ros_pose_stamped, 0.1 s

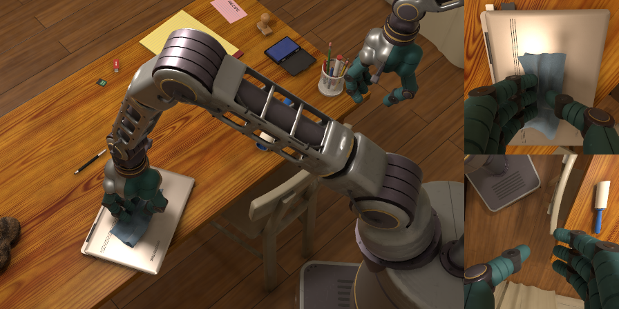R 498 137 276, 1 3 -100, 45 89 3, 46, tips 0 -38 232, 37 35 235, 0 36 234, -37 35 234. L 216 784 46, 1 3 -100, -25 -97 -3, 15, tips 0 21 230, 37 -20 234, 0 -22 233, -37 -19 234. Camera -635 497 1679, 54 2 -84, 6 -100 2
right_pose: {position: {x: 0.4979, y: 0.1370, z: 0.2758}, orientation: {x: 0.234, y: 0.972, z: 0.014, w: 0.003}}
right_gripper: {position: 0.0456}
right_thumb: {thumb_x: 0.0000, thumb_y: -0.0383, thumb_z: 0.2321}
right_index: {index_x: 0.0368, index_y: 0.0354, index_z: 0.2348}
right_middle: {middle_x: 0.0000, middle_y: 0.0356, middle_z: 0.2344}
right_ring: {ring_x: -0.0368, ring_y: 0.0354, ring_z: 0.2343}
left_pose: {position: {x: 0.2156, y: 0.7836, z: 0.0462}, orientation: {x: -0.992, y: 0.127, z: -0.002, w: 0.016}}
left_gripper: {position: 0.0150}
left_thumb: {thumb_x: 0.0000, thumb_y: 0.0210, thumb_z: 0.2300}
left_index: {index_x: 0.0368, index_y: -0.0204, index_z: 0.2336}
left_middle: {middle_x: 0.0000, middle_y: -0.0223, middle_z: 0.2333}
left_ring: {ring_x: -0.0368, ring_y: -0.0193, ring_z: 0.2336}

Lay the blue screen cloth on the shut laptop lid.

right_pose: {position: {x: 0.4979, y: 0.1373, z: 0.2756}, orientation: {x: 0.234, y: 0.972, z: 0.014, w: 0.003}}
right_gripper: {position: 0.0453}
right_thumb: {thumb_x: 0.0000, thumb_y: -0.0381, thumb_z: 0.2320}
right_index: {index_x: 0.0369, index_y: 0.0354, index_z: 0.2347}
right_ring: {ring_x: -0.0369, ring_y: 0.0355, ring_z: 0.2342}
left_pose: {position: {x: 0.2154, y: 0.7834, z: 0.0448}, orientation: {x: -0.992, y: 0.127, z: -0.002, w: 0.015}}
left_gripper: {position: 0.0196}
left_thumb: {thumb_x: 0.0000, thumb_y: 0.0249, thumb_z: 0.2312}
left_index: {index_x: 0.0369, index_y: -0.0209, index_z: 0.2341}
left_middle: {middle_x: 0.0000, middle_y: -0.0230, middle_z: 0.2340}
left_ring: {ring_x: -0.0369, ring_y: -0.0197, ring_z: 0.2340}
